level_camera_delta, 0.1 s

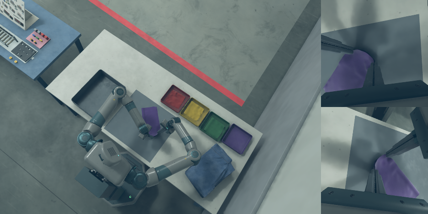R 94 2141 537, -47 87 -12, -71 -30 64, 2. L -12 2143 509, 11 99 4, -57 10 -81, 2. Base. Camera 2976, 5 94 34, 100 -5 0

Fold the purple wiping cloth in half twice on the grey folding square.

R500487502506509495498 L494482506500495492498 B500500500
